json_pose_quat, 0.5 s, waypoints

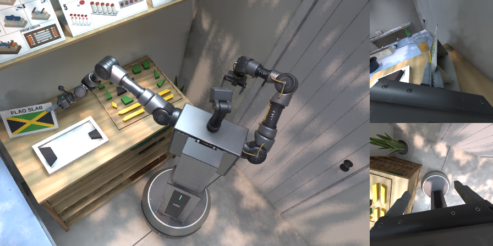R 456 -25 274, 0 0 -100, 0 -100 0, 110. L -87 895 118, -75 59 -30, 64 58 -50, 3. Base. Camera -751 63 1574, 54 5 -84, 35 -92 17
{"right": {"position": [0.456, -0.025, 0.274], "rotation": [0.000, 1.000, 0.000, 0.000], "gripper": 0.110}, "left": {"position": [-0.087, 0.895, 0.118], "rotation": [0.593, -0.458, -0.662, -0.032], "gripper": 0.003}, "base": [0.000, 0.000, 0.000]}

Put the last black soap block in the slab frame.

{"right": {"position": [0.456, -0.026, 0.274]}, "left": {"position": [0.007, 0.882, 0.120], "rotation": [0.593, -0.415, -0.690, 0.007], "gripper": 0.000}}
